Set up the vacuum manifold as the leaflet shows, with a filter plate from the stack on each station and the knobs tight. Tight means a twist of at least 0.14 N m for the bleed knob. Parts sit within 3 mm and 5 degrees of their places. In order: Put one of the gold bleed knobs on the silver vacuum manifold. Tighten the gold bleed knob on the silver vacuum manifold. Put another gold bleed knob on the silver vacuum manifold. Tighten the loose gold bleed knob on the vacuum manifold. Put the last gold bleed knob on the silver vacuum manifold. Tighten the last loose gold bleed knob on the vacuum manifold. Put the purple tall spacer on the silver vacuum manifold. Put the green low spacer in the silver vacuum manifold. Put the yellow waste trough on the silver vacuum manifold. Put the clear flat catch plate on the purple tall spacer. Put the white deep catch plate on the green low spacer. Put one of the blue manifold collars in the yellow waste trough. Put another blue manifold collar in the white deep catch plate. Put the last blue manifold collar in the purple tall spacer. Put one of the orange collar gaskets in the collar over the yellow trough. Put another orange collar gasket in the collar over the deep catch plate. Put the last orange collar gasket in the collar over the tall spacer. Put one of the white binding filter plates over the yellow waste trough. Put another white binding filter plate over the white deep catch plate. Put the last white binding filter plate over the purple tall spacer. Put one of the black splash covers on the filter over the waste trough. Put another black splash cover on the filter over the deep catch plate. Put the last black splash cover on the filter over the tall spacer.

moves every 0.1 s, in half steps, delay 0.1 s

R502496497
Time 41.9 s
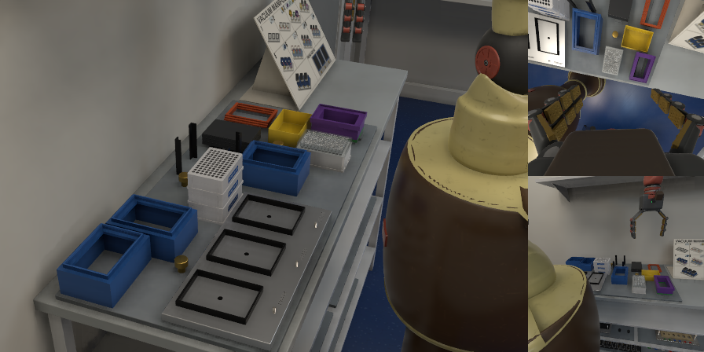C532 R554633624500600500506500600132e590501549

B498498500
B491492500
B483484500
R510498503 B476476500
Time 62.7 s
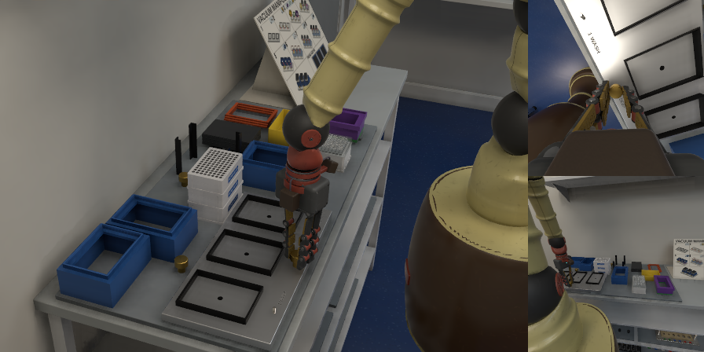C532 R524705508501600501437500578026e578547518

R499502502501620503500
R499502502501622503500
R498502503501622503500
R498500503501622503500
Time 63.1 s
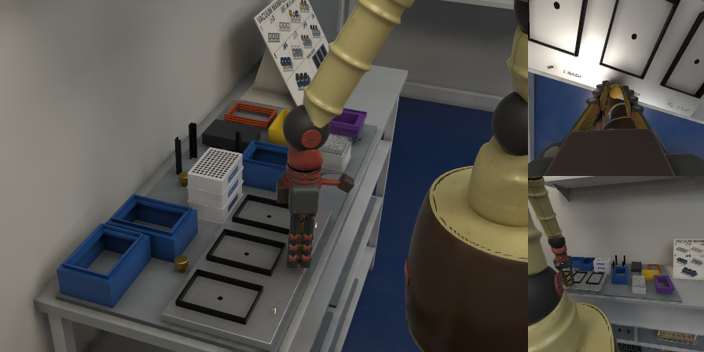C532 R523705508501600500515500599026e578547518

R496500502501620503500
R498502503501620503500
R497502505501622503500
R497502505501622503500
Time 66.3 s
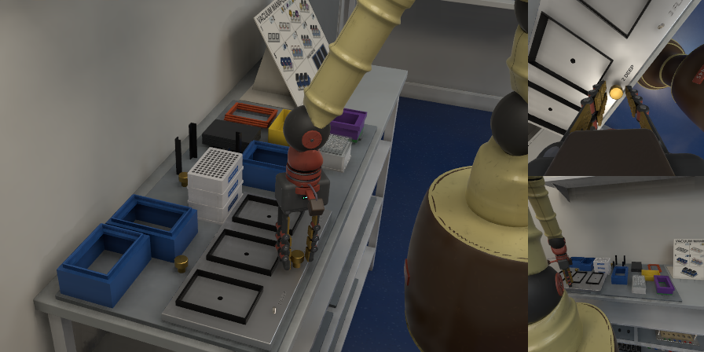C532 R521705509500600500587500550039e579547518

R503498502500380500500
R502498501500380500500
R502498501501382498500
R502496501501382498500
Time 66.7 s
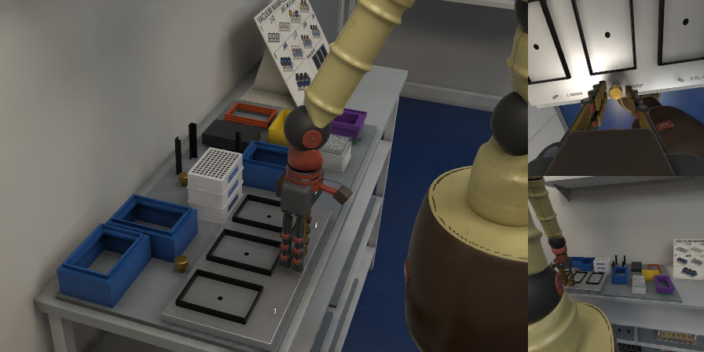C532 R522705508500600500521500598039e579547518

R502496501500380500500
R501496503500380500500
R503496502500380500500
R502496501500382500500
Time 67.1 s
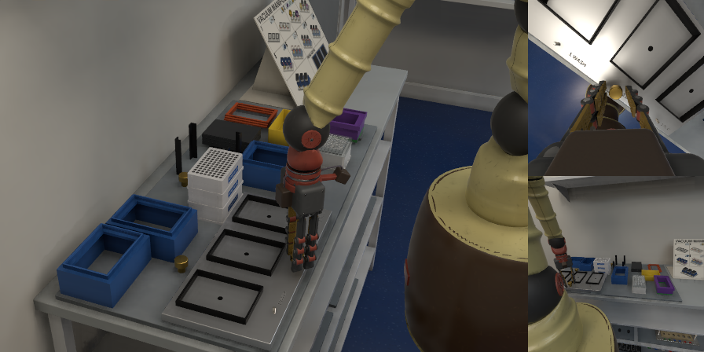C532 R523705508500600501441500581039e579547518

R502498501500382500500
R502498501500380500500
R502498501500380500500
R502496501500386500500
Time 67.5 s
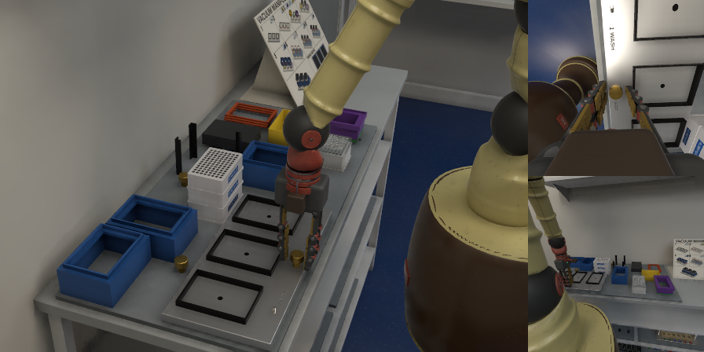C532 R524705508500600500401500510039e579547518

R502496504500406500500
R502496504500432500500
R501498503500464500500
R502498501
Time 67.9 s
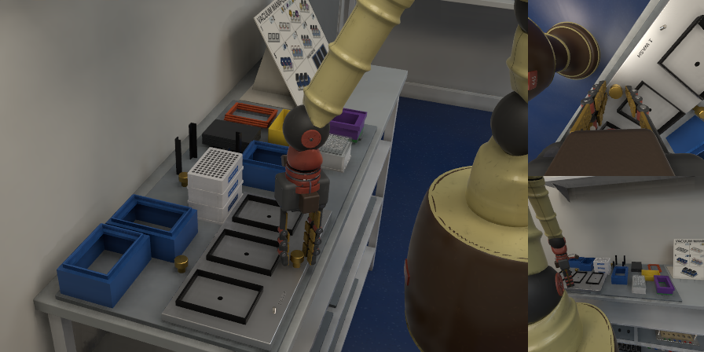C532 R524705509500600500408500460039e579547518

R502498501500498500500
R503496502500500500482
hold
hold
hold
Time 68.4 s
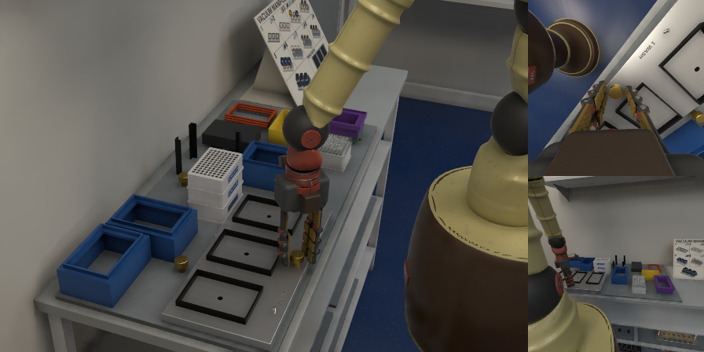C532 R524705509500600501409500460039e579547518

hold
hold
hold
hold
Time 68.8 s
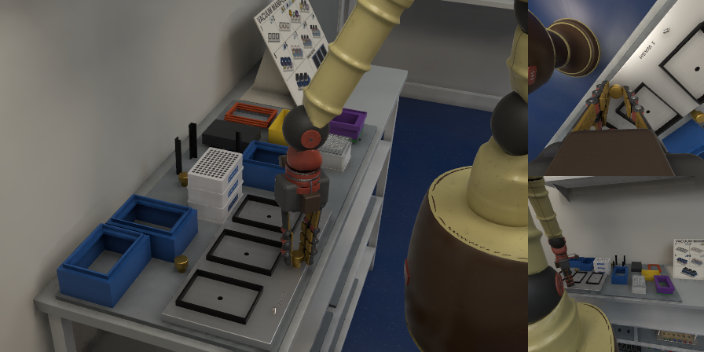C532 R524705509500600501409500460026e579547518

hold
hold
R502498501500530500500
R502496501499562502500
R500496500499592502500
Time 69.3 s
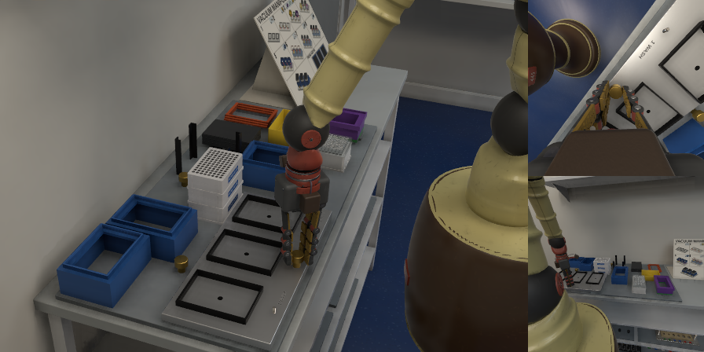C532 R524705509500600501404500472026e579547518

R499496502500608500500
R499496502499616502500
R499496502499618502500
R499496502499620502500
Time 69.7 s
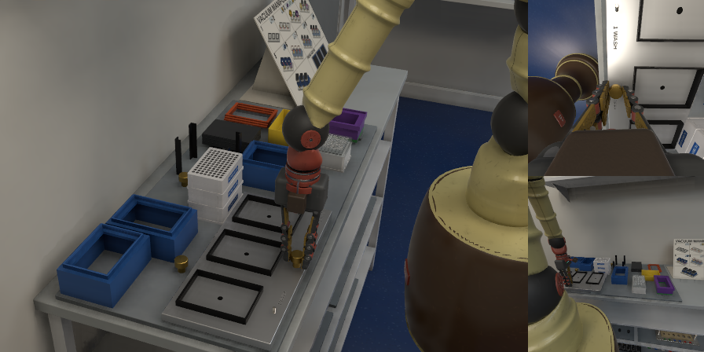C532 R524705508500600501411500545026e579547518

R499496502499620502500
R499496502501620503500
R499496502501620503500
R499496502501620503500
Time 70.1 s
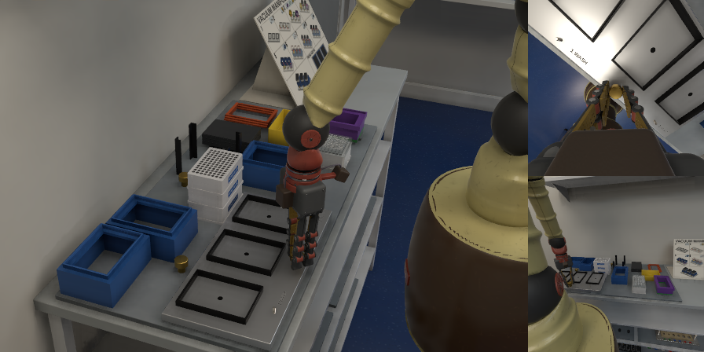C532 R523705508501600500473500596026e579547518

R499496502499620502500
R499496502499618502500
R499496502502618501500
R498496503502620501500
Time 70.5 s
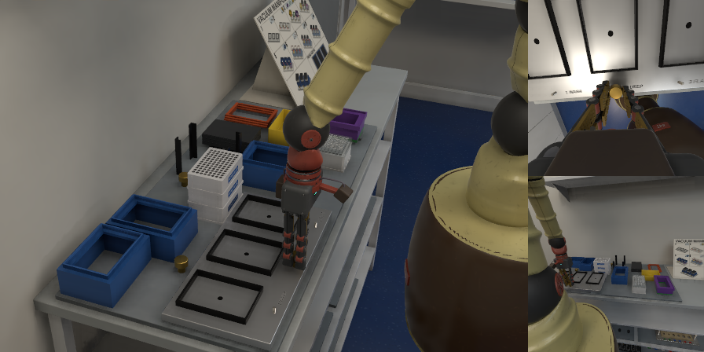C532 R522705508501600500553500585026e579548518

R500494504501620503500
R500494504499620502500
R500494504499620502500
R500496504502620501500
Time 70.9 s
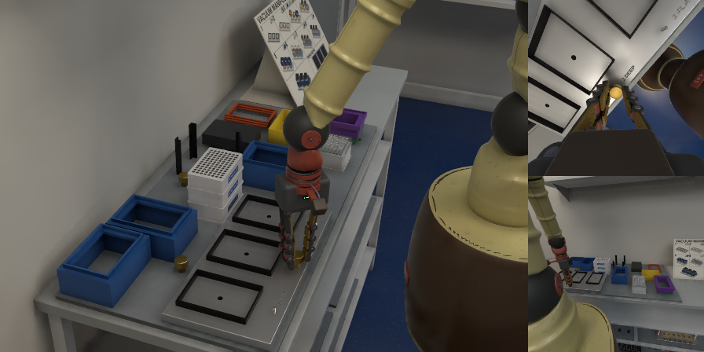C532 R522705509501600500599500517026e579548518

R500496504502620501500
R500496504502618501500
R500496504501616503500
R501496505501602503500
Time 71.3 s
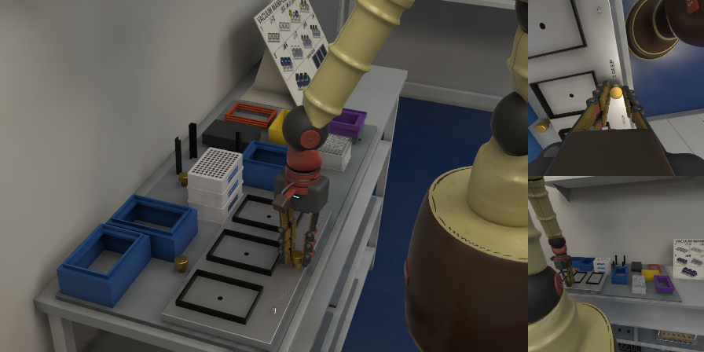C532 R522705510500600500579500438026e579548518

R502496504502582501514
R502496504502548501513
R502496504502520501500
hold
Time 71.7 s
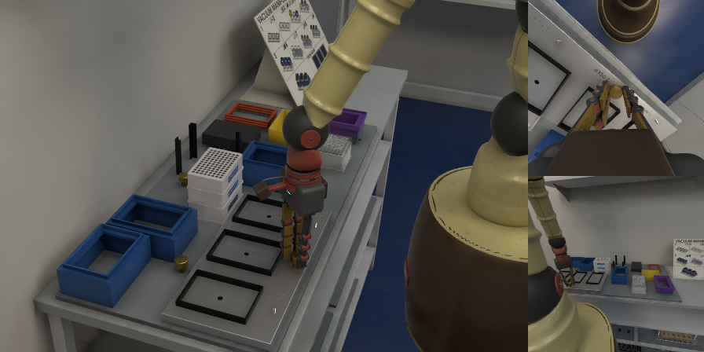C532 R522705510500600500541500409026e579548518

hold
hold
R502498501500494500500
R502498501500470500500
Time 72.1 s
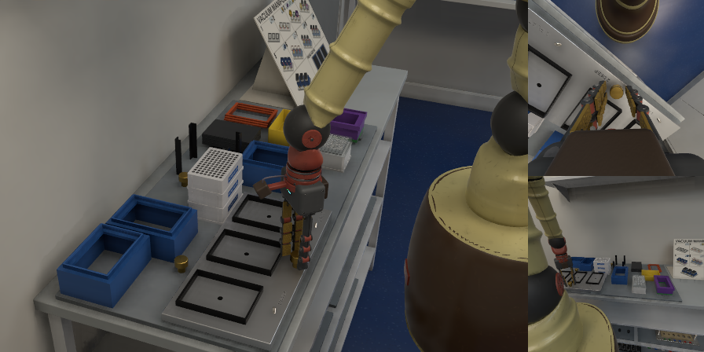C532 R523705510500600500540501408039e579548518

R502496501500440500500
R502496501500410500500
R502496501500392500500
R503496502500384500500
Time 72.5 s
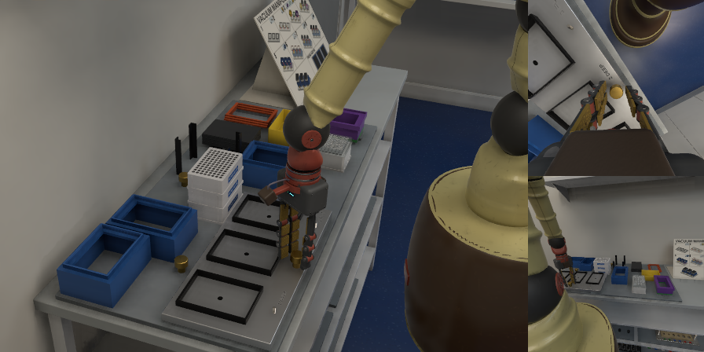C532 R522705510500600500577501436039e579548518

R502496504500382500500
R501496503500380500500
R502496501501380498500
R502496501501380498500
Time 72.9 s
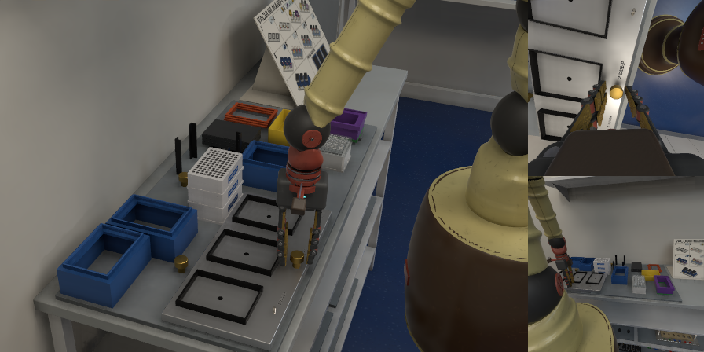C532 R521705509499600500599501514039e580547518

R503498502500380500500
R503498502500382500500
R503498502500382500500
R502496501500380500500
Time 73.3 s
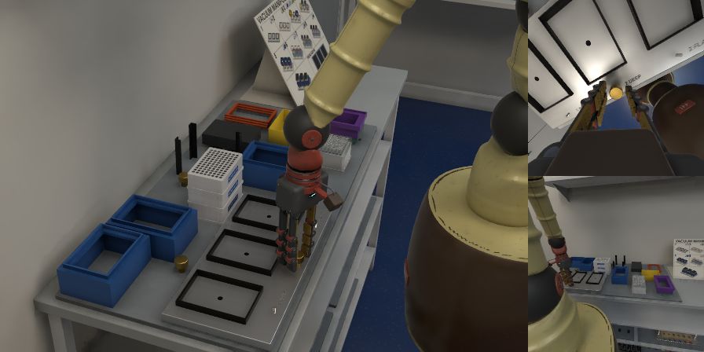C532 R522705508500600501556500583039e580547518

R502498501500380500500
R502498501500382500500
R503498502501382498500
R501496503501380498500
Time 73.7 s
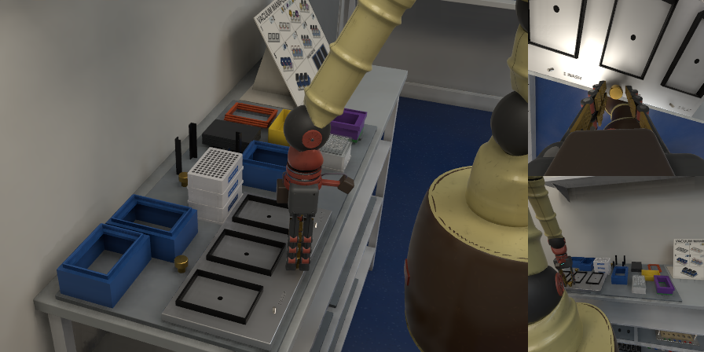C532 R523705508500600500476500597039e579547518

R502496501500380500500
R502496501500380500500
R503496502500382500500
R502496504500382500500
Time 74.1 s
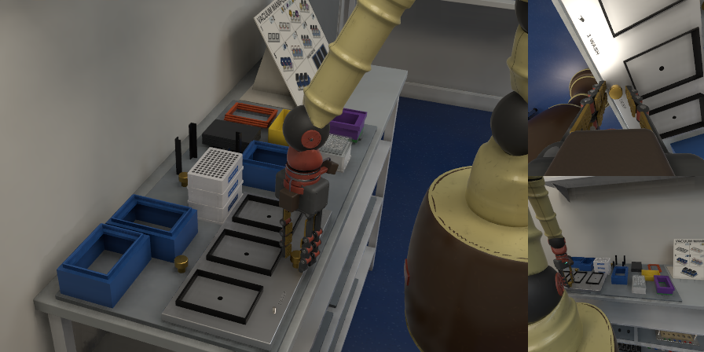C532 R524705508500600501411500547039e579547518

R502498504500384500500
R502498501500398500500
R502498501500418500500
R502496501500452500500
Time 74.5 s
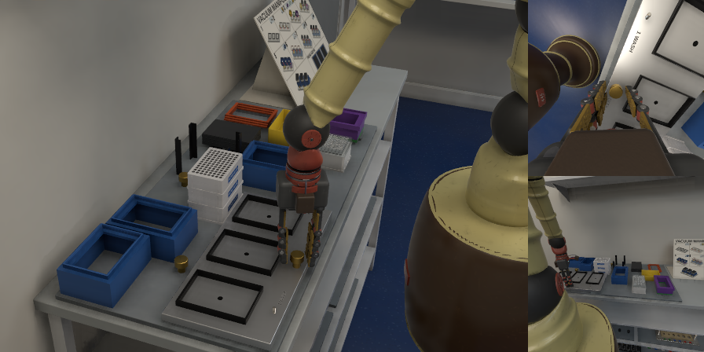C532 R524705509500600501404500473039e579547518

hold
hold
R503498502500500500482
hold
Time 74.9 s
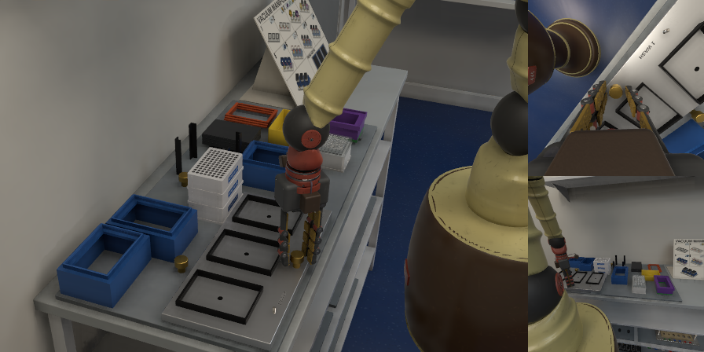C532 R524705509500600501409500459039e579547518

hold
R501496503
hold
hold
hold
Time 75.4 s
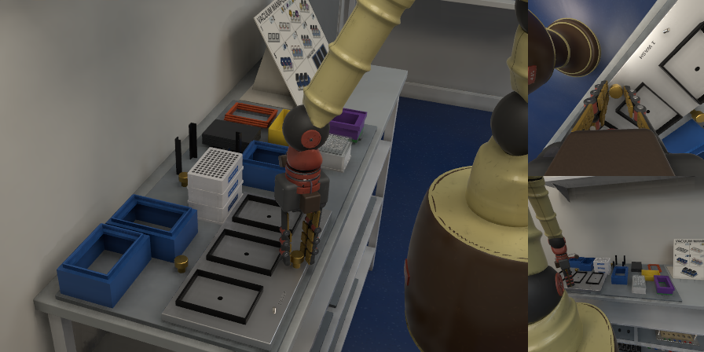C532 R524705509500600501409500460027e579547518

hold
hold
hold
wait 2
R502498501499530502500
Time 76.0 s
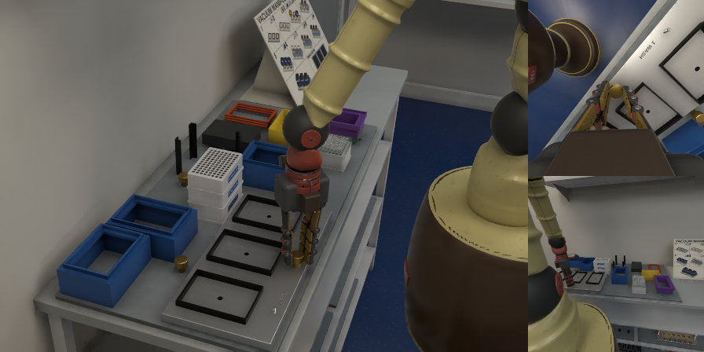C532 R524705509500600501409500460026e579547518

R502498501499562502500
R502498501499592502500
R502498501499608502500
R502498501499616502500
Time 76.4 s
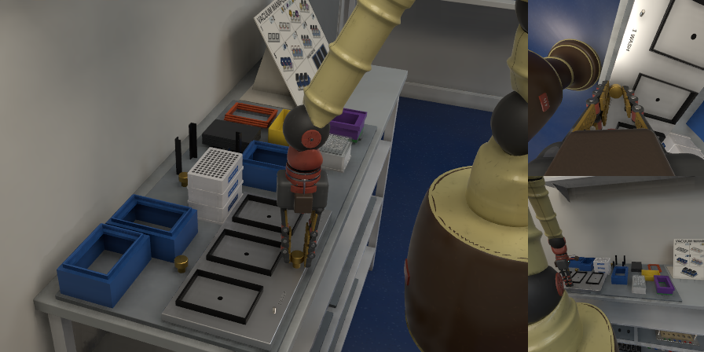C532 R524705509500600501401500515026e579548518

R502498501499618502500
R502498501499620502500
R500498500499620502500
R500496500499620502500
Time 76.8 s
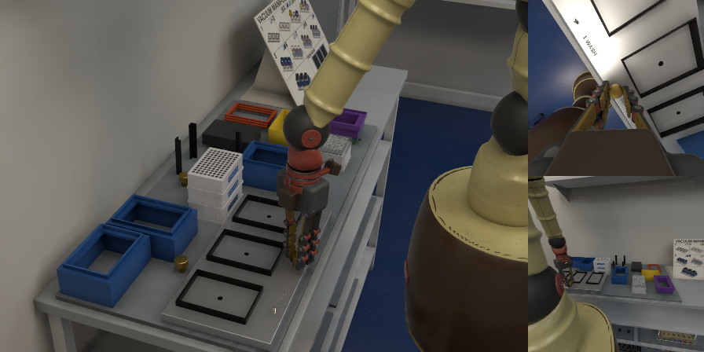C532 R524705508500600500445500583026e579548518

R499496502500620500500
R499496502502620501500
R499496502501618503500
R499496502501618503500
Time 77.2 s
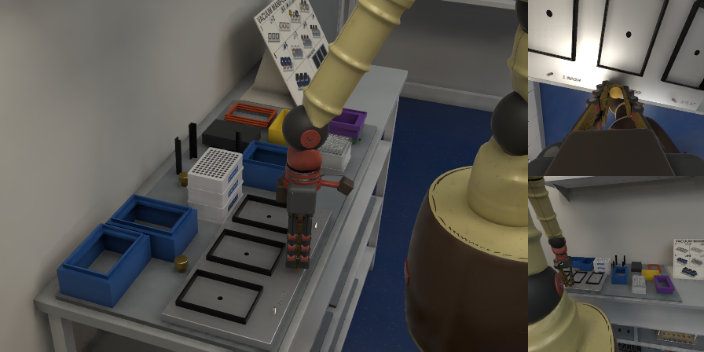C532 R523705508501600500525500597026e579548518

R499496502501620503500
R499496502499620502500
R499496502499620502500
R500496504500620500500
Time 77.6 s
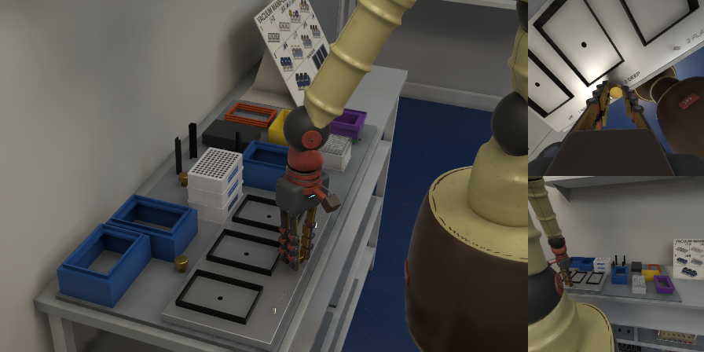C532 R522705508500600500589500546026e579548518

R500496504502620501500
R500496504502618501500
R500496504502618501500
R501496505501620503500
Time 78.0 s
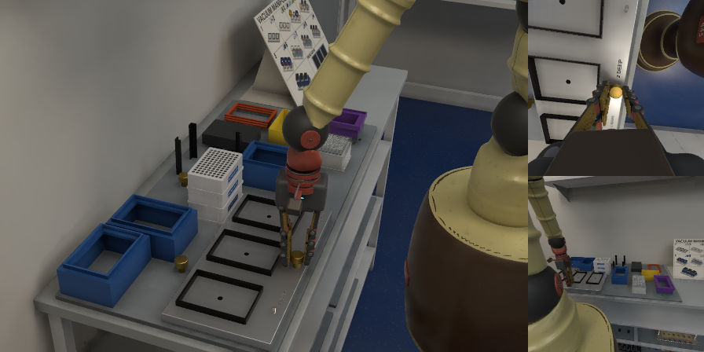C532 R522705509500600500594500465026e579548518

R501496505501618503500
R502496504502602501500
R502496504502580501514
R502496504500548500513
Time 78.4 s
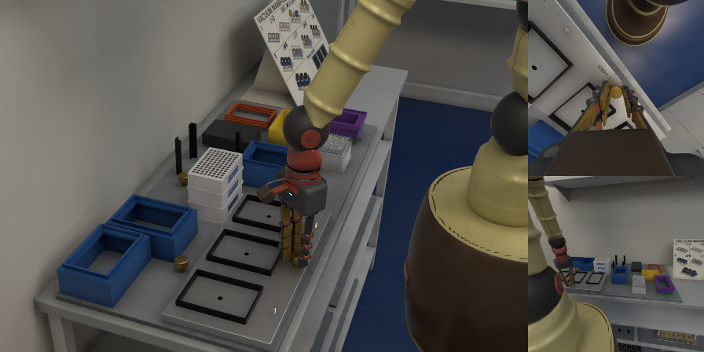C532 R522705510500600500548500412026e579548518

hold
hold
hold
hold
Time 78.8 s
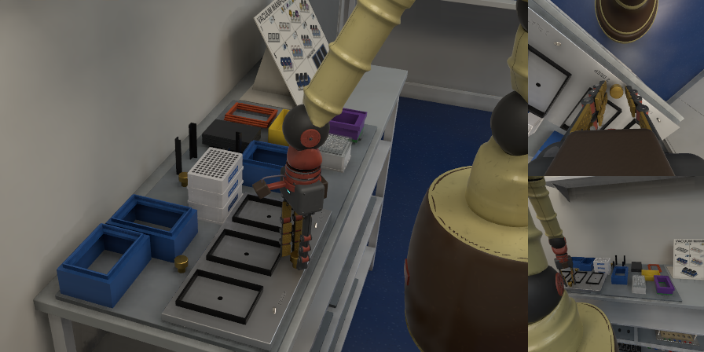C532 R522705510500600500540500408039e580548518

R503496502502496501500
R503496502500470500500
R502498501500440500500
R502498501500412500500
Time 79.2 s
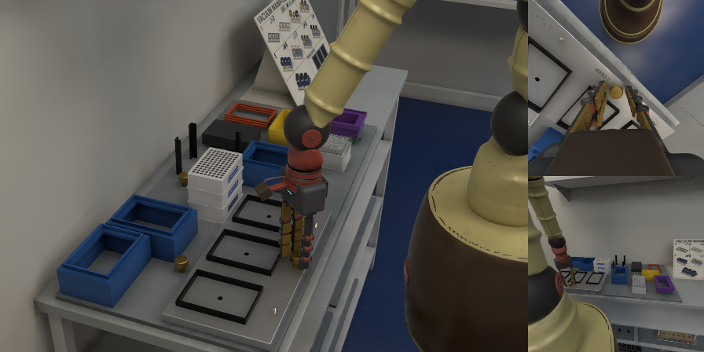C532 R522705510500600500558500418039e580548518

R502498501500392500500
R502498501500382500500
R501498503500380500500
R502496504500382500500
